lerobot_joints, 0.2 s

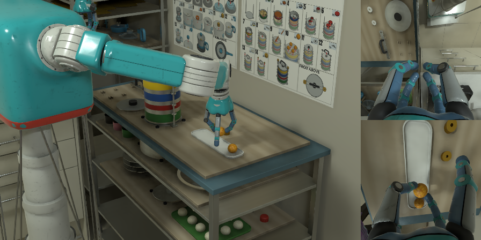R joints 57 62 -69 96 -102 65 -86, 496 -306 76, 15 12 -98, 66 -75 1, 24, tips 0 -18 123, 84 0 117, 0 19 123, -88 0 116. L joints 92 87 -77 123 -72 88 -86, 366 327 302, 0 1 -100, -78 -63 -1, 17, tips 0 15 123, 16 0 123, 0 -15 123, -15 0 123. Torso joints 510. Base. Camera -493 -1446 750, 54 74 -39, 80 -60 -2
{"right_j1.pos": 57.4, "right_j2.pos": 62.4, "right_j3.pos": -69.1, "right_j4.pos": 95.5, "right_j5.pos": -102.2, "right_j6.pos": 65.1, "right_j7.pos": -86.2, "right_grip.pos": 19, "right_thumb_x.pos": 0.0, "right_thumb_y.pos": -18.0, "right_thumb_z.pos": 123.1, "right_index_x.pos": 84.5, "right_index_y.pos": 0.0, "right_index_z.pos": 117.1, "right_middle_x.pos": 0.0, "right_middle_y.pos": 19.3, "right_middle_z.pos": 123.0, "right_ring_x.pos": -87.6, "right_ring_y.pos": 0.0, "right_ring_z.pos": 115.7, "left_j1.pos": 91.8, "left_j2.pos": 87.3, "left_j3.pos": -77.3, "left_j4.pos": 123.0, "left_j5.pos": -72.2, "left_j6.pos": 87.7, "left_j7.pos": -86.3, "left_grip.pos": 14, "left_thumb_x.pos": 0.0, "left_thumb_y.pos": 15.3, "left_thumb_z.pos": 123.1, "left_index_x.pos": 15.6, "left_index_y.pos": 0.0, "left_index_z.pos": 123.1, "left_middle_x.pos": 0.0, "left_middle_y.pos": -15.4, "left_middle_z.pos": 122.8, "left_ring_x.pos": -15.1, "left_ring_y.pos": 0.0, "left_ring_z.pos": 123.2, "t1.pos": 510.1, "forward.pos": 0.0, "left.pos": 0.0, "turn_left.pos": 0.0}

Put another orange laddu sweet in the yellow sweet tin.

{"right_j1.pos": 59.0, "right_j2.pos": 63.4, "right_j3.pos": -68.2, "right_j4.pos": 97.6, "right_j5.pos": -101.1, "right_j6.pos": 67.1, "right_j7.pos": -84.9, "right_grip.pos": 7, "right_thumb_x.pos": 0.0, "right_thumb_y.pos": -11.9, "right_thumb_z.pos": 120.4, "right_index_x.pos": 80.4, "right_index_y.pos": 0.0, "right_index_z.pos": 119.1, "right_middle_x.pos": 0.0, "right_middle_y.pos": 10.7, "right_middle_z.pos": 119.4, "right_ring_x.pos": -87.7, "right_ring_y.pos": 0.0, "right_ring_z.pos": 114.7, "left_j1.pos": 91.8, "left_j2.pos": 87.4, "left_j3.pos": -77.3, "left_j4.pos": 123.0, "left_j5.pos": -72.2, "left_j6.pos": 87.7, "left_j7.pos": -86.3, "left_grip.pos": 14, "left_thumb_x.pos": 0.0, "left_thumb_y.pos": 14.6, "left_thumb_z.pos": 122.3, "left_index_x.pos": 15.5, "left_index_y.pos": 0.0, "left_index_z.pos": 123.7, "left_middle_x.pos": 0.0, "left_middle_y.pos": -15.7, "left_middle_z.pos": 122.9, "left_ring_x.pos": -15.4, "left_ring_y.pos": 0.0, "left_ring_z.pos": 123.3, "t1.pos": 510.2, "forward.pos": 0.0, "left.pos": 0.0, "turn_left.pos": 0.0}
